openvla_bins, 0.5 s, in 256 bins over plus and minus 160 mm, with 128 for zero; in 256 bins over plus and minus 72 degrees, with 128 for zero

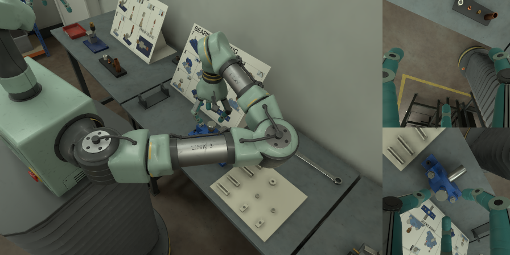R 61 -42 839, 0 66 75, -89 -34 31, 59, tips 0 -38 147, 33 18 146, -32 19 147. L -586 -485 1057, 0 67 74, 100 -3 3, 142, tips 0 82 147, 71 -41 147, -71 -41 147. Base. Camera 792, 0 -67 -75

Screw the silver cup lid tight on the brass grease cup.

97 161 69 128 128 128 107 128 128 128 128 128 128 128 128 128 128 128 128 128 128 128 255 128 128 128 128 128 128 128 128 128 128 128 128
